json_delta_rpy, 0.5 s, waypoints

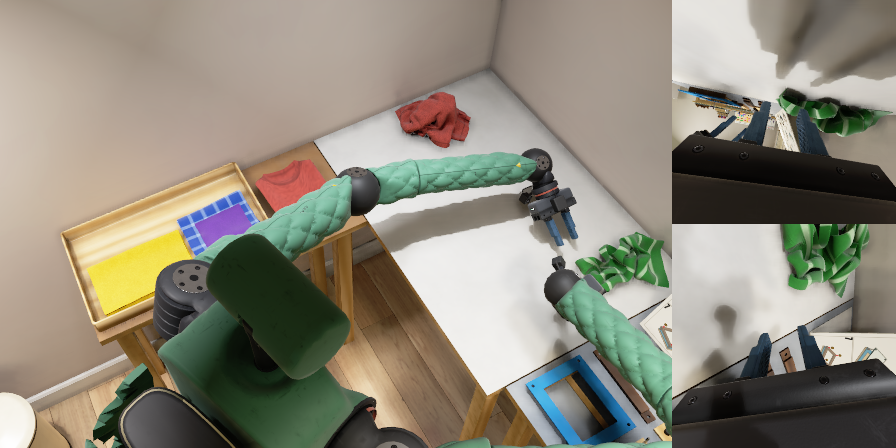R 794 -289 92, 54 -20 -82, 77 -29 57, 36. L 952 -141 53, -29 -78 -56, 94 -35 -1, 36. Base. Camera -187 -426 1620, 41 40 -82, 67 -75 -4

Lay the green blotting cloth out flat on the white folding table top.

{"right": {"position": {"x": 0.4, "y": 0.5, "z": -0.1}}, "left": {"position": {"x": -16.7, "y": -37.1, "z": -34.7}, "rotation": {"roll": -1.7, "pitch": 0.7, "yaw": 0.1}, "grip": 0.27}, "base": {"forward": 0.0, "left": -0.1, "turn_left": 0.0}}
